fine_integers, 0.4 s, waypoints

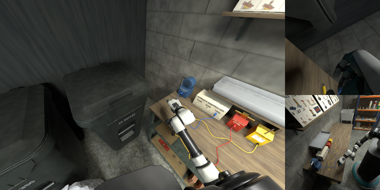R 497 -376 102, 42 -33 -85, 91 17 38, 14, tips 17 26 106, 17 68 108, 6 43 74, -10 40 66, -22 39 60. Base. Camera 95 -27 676, 70 -20 -68, -27 -96 1
49705,-37578,10207,17255,19204,525,1401,1702,2644,10613,1717,6759,10761,628,4331,7402,-979,4045,6564,-2157,3890,5952,0,0,0

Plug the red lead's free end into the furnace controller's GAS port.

46064,-37544,9870,22033,16055,2744,1410,1655,2611,10616,1729,6720,10767,628,4370,7368,-979,4057,6490,-2116,3976,5876,3,2,-1
